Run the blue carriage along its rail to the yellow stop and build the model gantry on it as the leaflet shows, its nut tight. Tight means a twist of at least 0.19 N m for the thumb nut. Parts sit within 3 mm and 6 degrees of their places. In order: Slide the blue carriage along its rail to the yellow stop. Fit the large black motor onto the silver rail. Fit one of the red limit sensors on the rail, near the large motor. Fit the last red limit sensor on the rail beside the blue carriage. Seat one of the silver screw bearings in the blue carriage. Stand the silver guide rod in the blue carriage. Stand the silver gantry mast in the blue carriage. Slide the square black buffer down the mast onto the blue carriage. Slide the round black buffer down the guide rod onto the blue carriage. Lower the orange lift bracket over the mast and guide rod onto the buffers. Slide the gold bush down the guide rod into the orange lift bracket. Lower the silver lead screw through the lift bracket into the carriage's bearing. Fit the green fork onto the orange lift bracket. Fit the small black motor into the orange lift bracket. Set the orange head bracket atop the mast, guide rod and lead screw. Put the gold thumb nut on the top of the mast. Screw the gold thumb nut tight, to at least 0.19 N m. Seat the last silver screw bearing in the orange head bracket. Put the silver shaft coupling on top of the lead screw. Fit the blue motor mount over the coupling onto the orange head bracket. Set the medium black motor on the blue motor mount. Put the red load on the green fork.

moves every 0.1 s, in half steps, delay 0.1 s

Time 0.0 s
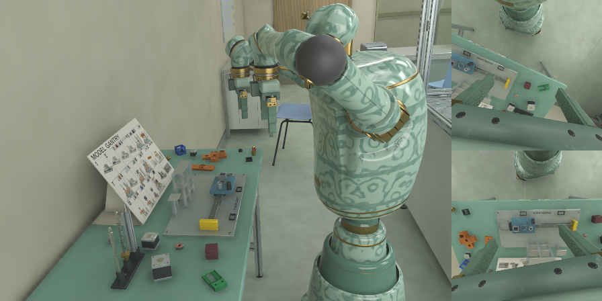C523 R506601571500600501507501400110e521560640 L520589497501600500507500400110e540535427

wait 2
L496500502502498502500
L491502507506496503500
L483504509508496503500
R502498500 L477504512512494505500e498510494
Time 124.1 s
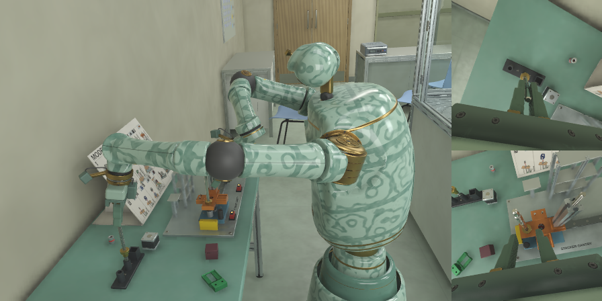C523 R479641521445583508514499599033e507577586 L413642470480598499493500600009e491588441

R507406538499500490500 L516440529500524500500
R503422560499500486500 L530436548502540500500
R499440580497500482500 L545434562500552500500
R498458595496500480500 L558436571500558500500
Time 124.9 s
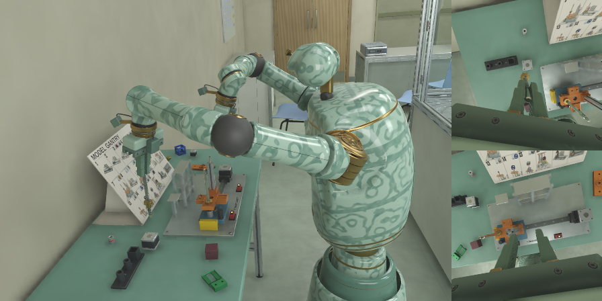C523 R479616553467594505514499599033e520567617 L431616494482598512559500581009e496573440

R495480609496500476500 L577444578500562500500
R495482609498500478500 L577444576500562500500
R493484609498502478500 L578446574500564498500
R491486605498502478500 L576452572500562498500
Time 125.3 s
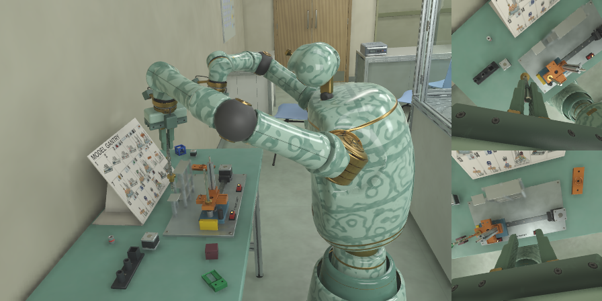C523 R478612574482598502513500599033e529568632 L446605509489598518586500551009e498566444

R486490597498500480500 L572462570500560500500
R485496584499500486500 L565494563502552500500
R487500565499502490500 L556528550502542498500
R491502541501502492500 L543556535500530498500
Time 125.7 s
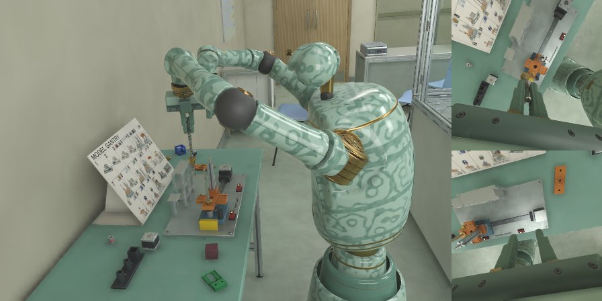C523 R474610597497600499514501599033e534569638 L463600525499598521600500505009e499562451

R496502520 L534570523500520498500
R499500508 L527562514500514500500
L523548508500508500500
L521538506500506500500
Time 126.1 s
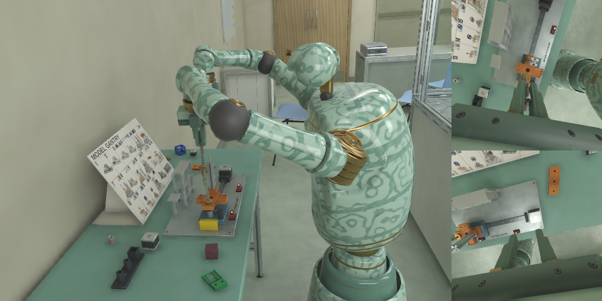C523 R473610601500600500514500599033e535569638 L470613530503598521599500490009e495568451

L519534506
L512526505500504500500
L508518501
L504512500
